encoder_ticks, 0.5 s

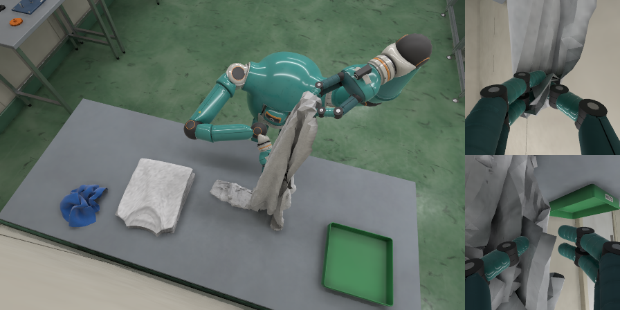R joints 90 44 -56 130 -149 73 151, 499 74 187, 66 58 -48, -66 75 0, 32, tips 0 -24 143, 12 26 145, -12 26 145. L joints 160 45 -47 29 -81 85 80, 558 71 752, 61 -71 -35, 76 65 0, 0, tips 0 5 146, 12 -4 147, -12 -5 147. Torso joints 404. Base. Camera 961 -3 1218, -45 -13 -88, -28 96 1
3068,2548,1409,3523,352,2874,3771,32,0,-24,143,12,26,145,-12,26,145,3865,2564,1511,2383,1121,3020,2956,0,0,5,146,12,-4,147,-12,-5,147,404,0,0,2048

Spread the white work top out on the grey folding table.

3068,2548,1409,3523,352,2875,3771,17,0,-18,143,12,20,146,-12,19,145,3865,2565,1511,2384,1122,3020,2957,0,0,-23,128,12,18,135,-12,16,135,404,0,0,2048
